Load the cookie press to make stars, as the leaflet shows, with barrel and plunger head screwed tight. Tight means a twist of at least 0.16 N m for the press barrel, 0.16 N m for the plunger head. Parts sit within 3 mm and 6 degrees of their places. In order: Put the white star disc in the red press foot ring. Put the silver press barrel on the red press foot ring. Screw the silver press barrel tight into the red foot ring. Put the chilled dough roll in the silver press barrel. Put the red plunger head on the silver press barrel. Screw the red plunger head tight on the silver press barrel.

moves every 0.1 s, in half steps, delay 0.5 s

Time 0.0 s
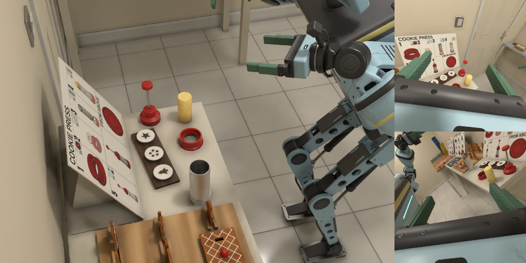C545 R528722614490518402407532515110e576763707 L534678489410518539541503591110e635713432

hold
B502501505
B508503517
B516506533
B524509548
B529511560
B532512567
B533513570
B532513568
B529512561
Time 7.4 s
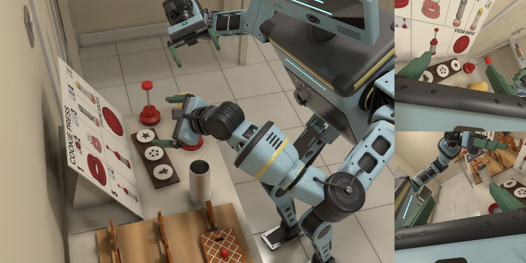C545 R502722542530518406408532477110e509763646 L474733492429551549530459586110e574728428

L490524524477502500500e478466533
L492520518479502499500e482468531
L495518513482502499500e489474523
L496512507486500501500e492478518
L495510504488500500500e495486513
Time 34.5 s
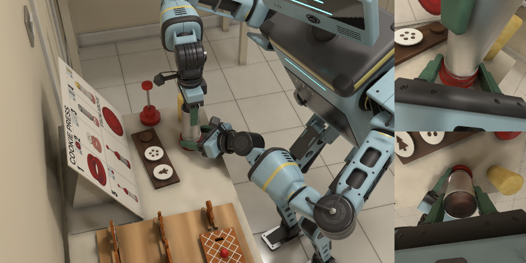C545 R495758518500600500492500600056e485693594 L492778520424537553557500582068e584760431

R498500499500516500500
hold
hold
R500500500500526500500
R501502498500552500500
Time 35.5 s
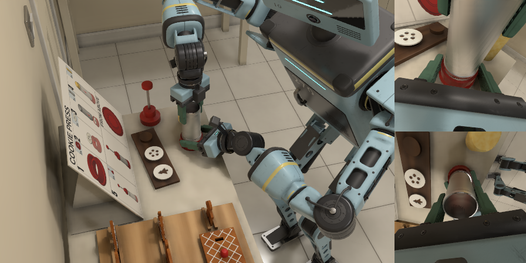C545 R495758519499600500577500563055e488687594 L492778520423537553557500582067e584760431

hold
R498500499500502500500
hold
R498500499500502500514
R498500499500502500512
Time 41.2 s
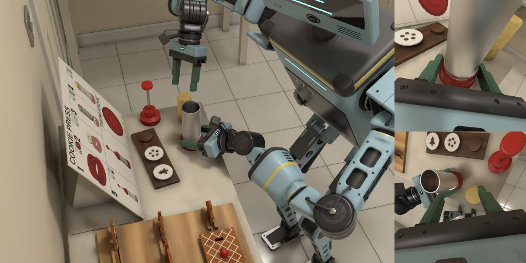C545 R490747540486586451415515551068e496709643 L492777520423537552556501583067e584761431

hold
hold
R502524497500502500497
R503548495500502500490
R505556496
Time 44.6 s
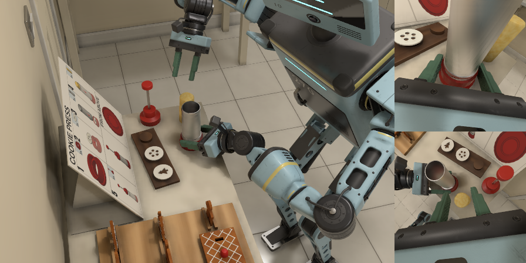C545 R489735541477581446408500540042e498707646 L492777520423537552556501583067e584761432

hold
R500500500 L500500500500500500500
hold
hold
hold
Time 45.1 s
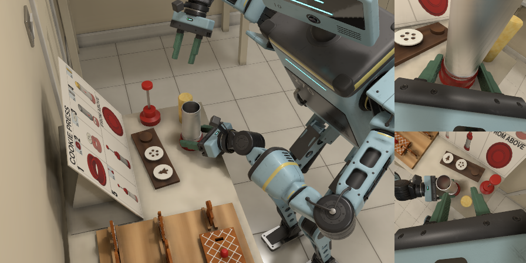C545 R489723539473581448412500547042e495703640 L492777520423537552556501583067e584761431

hold
R500520500500494500526
R500544500500488500500
R501568503501480498500
R500582504501476498508
R501588505500474500500
R502584504499474502500
R501566503499480502500
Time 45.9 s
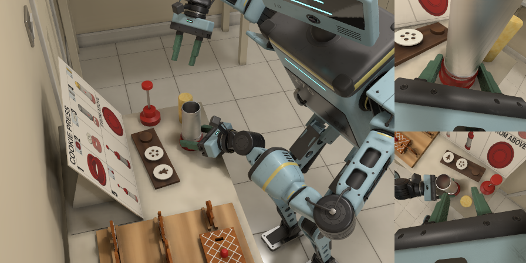C545 R490728539475581447410500543059e496705642 L492777520423537552556501583067e584761431

R501548503500486500500
R502524501500492500500
hold
R500500500
hold
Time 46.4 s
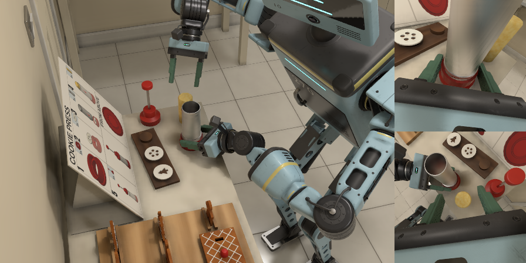C545 R490750540488581443402500521067e498716648 L492777520423537552556501583067e584761431

R500504500500500500497
R503524499500500500497
R503546499500500500494
R503554499e501510503
R500546500e501508503
R500526500e500504504
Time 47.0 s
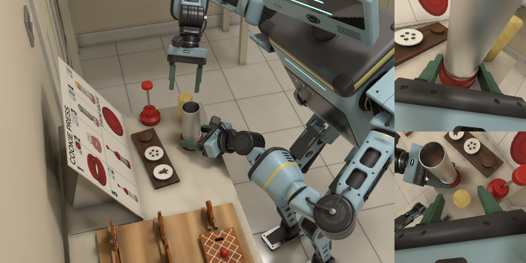C545 R490752540489581442402500518065e499717649 L492777520423537552556501583067e584761431

R502510501e501502503
hold
R500500500500500500482
hold
hold
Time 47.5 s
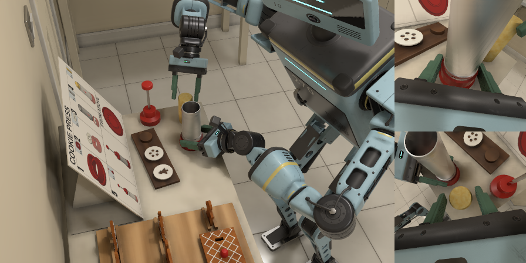C545 R491763540489581442402500518058e499720649 L492777520423537552556501583067e584761431

hold
hold
R500500500500500500493
R500500500500500500504
hold
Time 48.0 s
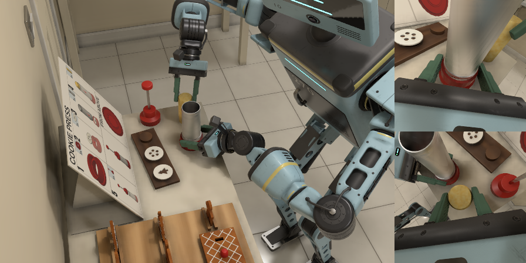C545 R491763540489581442402500518044e499720649 L492777520423537552556501583067e584761431

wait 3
R500476500500504500500
R500448500500508500500
R498420499500514500500
R498404499501520498500
R498396499501522498500e491456481
R498396499500524500500
R499396495499524502500
R501406487499524502500
R504438474500520500500
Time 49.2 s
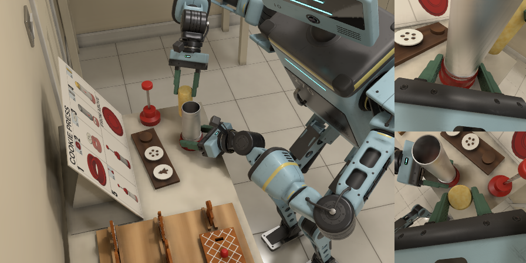C545 R491751540485581443403500526044e498715647 L492777520423537552556501583067e584761431

R504470465500514500500
R504490474497508501500
hold
R502500501500500500500
hold
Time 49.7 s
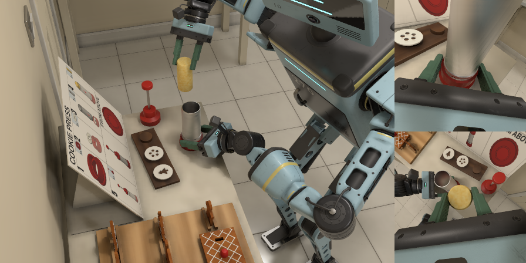C545 R490725538473581448412500547044e494703638 L492777520423537552556501583067e584761431

hold
R504498474e494482478
R510498448
R515500423
R516504417
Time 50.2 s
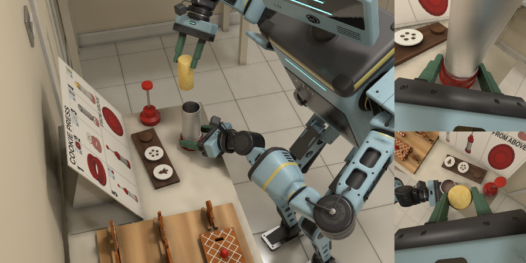C545 R491723534470581450414500551044e493700634 L492777520423537552556501583067e584761431

R510516443
R503532476
R500544496
R500550500e495516504
R500558500
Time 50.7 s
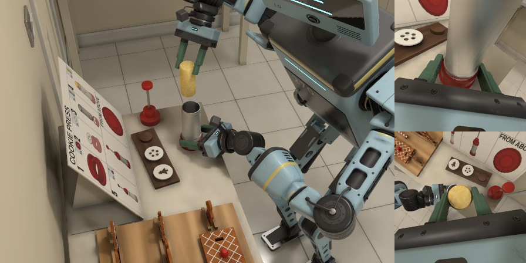C545 R493723522470581450414500551044e488694620 L492777520423537552556501583067e584761432

R500564500
R500564500
R500552500
R499530502
hold
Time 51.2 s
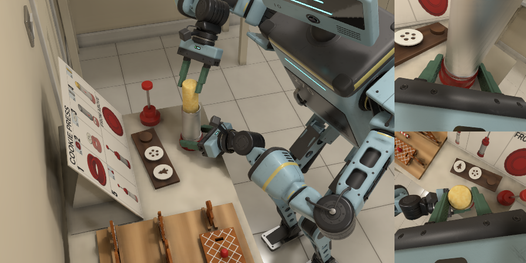C545 R494733516470581449414500551044e486698617 L492777520423537552556501583067e584761431

hold
hold
R500500500500502500515
R500500500500500500512
R500500500500500500500
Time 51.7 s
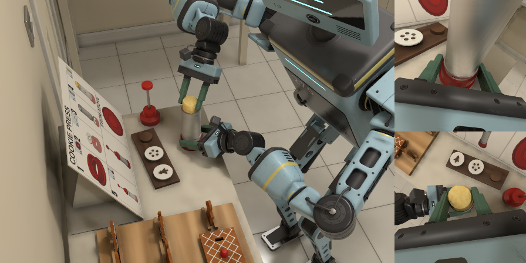C545 R494746516471581449414500551044e485704617 L492777520423537552556501583067e584761431

R500500500
R499490502502494504500
R494474506509482508500e508480507
R486468512520464517500
R477478519531444525500
R471490525537430529500
